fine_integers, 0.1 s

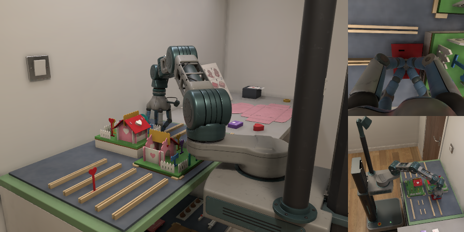R 621 -245 47, 1 8 -100, 69 72 6, 13, tips 0 -16 156, 16 0 157, 0 16 156, -16 0 157. Base. Camera -152 761 470, 54 -80 -27, -83 -56 0
62059,-24510,4732,-11496,-28944,-1211,1311,0,-1582,15646,1551,0,15663,0,1629,15626,-1569,0,15686,0,0,0

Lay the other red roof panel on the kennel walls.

62077,-24460,4575,-11479,-28935,-1216,0,0,-1129,15456,648,0,15260,0,909,15301,-597,0,15266,-25,0,6
